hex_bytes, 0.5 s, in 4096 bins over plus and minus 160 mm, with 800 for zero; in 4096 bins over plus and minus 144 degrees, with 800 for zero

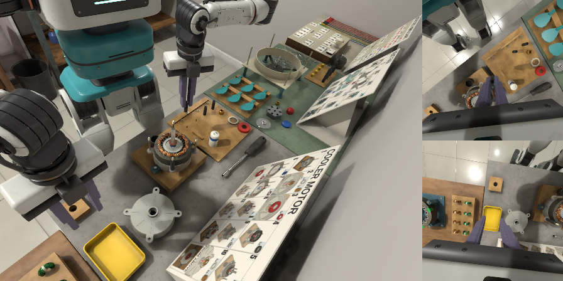R -187 483 189, 0 100 0, 64 0 77, 40. L -10 504 569, 0 100 0, 93 0 37, 11. Base. Camera 654, 10 76 64, 99 -13 0

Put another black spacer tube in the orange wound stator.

800800800800800800AF363159B7277FE803800F1D800800800
